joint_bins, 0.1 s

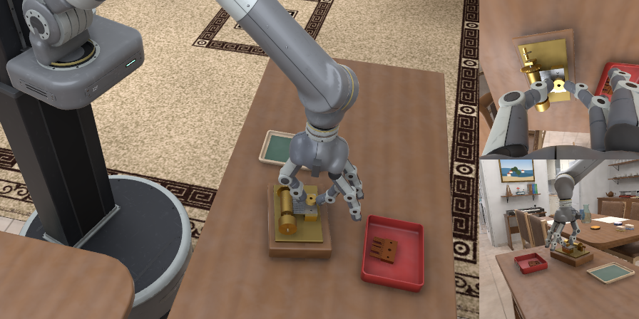R joints -2 47 -1 79 -16 64 -37, 724 14 96, 0 0 -100, 94 34 0, 17, tips 0 -22 175, 30 98 176, 0 19 178, -30 95 176. Torso joints 730. Camera 977 -684 898, -38 61 -69, 85 53 0

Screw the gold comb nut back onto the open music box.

127 128 127 128 129 128 132 4 128 128 128 128 128 128 128 128 128 128 128 128 128
